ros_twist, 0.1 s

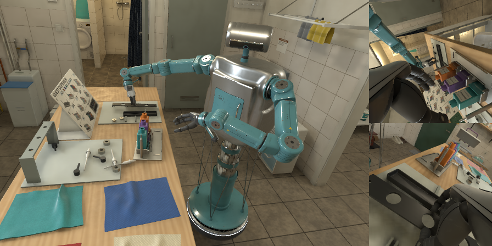R 368 -583 41, -16 11 -98, 48 88 2, 23, tips 17 20 107, 17 72 108, 6 45 63. L 465 -5 200, 70 -54 -47, 60 80 -2, 59, tips 15 -10 125, 24 -84 126, 7 -84 126. Base. Camera 1053 694 740, -58 -64 -49, -77 63 8

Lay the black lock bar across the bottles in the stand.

right_twist: {linear: {x: -0.008, y: 0.009, z: 0.028}, angular: {x: 0.00, y: 0.00, z: -0.04}}
right_gripper: {position: 0.008}
right_thumb: {thumb_x: 0.000, thumb_y: 0.000, thumb_z: 0.000}
right_index: {index_x: 0.000, index_y: 0.000, index_z: 0.000}
right_middle: {middle_x: 0.000, middle_y: 0.000, middle_z: 0.000}
left_twist: {linear: {x: 0.000, y: 0.000, z: 0.000}, angular: {x: 0.00, y: 0.00, z: 0.00}}
left_gripper: {position: 0.059}
left_thumb: {thumb_x: 0.000, thumb_y: 0.000, thumb_z: 0.000}
left_index: {index_x: 0.000, index_y: 0.000, index_z: 0.000}
left_middle: {middle_x: 0.000, middle_y: 0.000, middle_z: 0.000}
cmd_vel: {linear: {x: 0.000, y: 0.000}, angular: {z: 0.00}}
